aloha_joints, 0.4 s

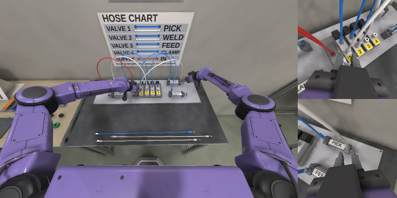R joints 83 37 74 48 -44 -41 -29, 748 -299 93, 55 35 -76, 55 -84 1, 26. L joints 92 35 64 88 -99 -30 35, 641 82 99, 52 -42 -75, -63 -78 0, 26. Torso joints 829. Base. Head 0 54. Camera 124 0 684, 58 0 -81, 0 -100 0
[1.610, 0.617, 1.123, 1.542, -1.734, -0.527, 0.614, 0.28, 1.445, 0.647, 1.294, 0.833, -0.766, -0.724, -0.511, 0.28, 0.829, 0.000, 0.000, 0.000, 0.001, 0.949]

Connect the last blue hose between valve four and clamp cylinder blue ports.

[1.716, 0.650, 1.119, 1.587, -1.317, -0.874, 0.420, 0.28, 1.614, 0.720, 1.162, 0.961, -0.771, -1.133, -0.358, 0.28, 0.828, 0.000, 0.000, 0.000, -0.001, 0.948]
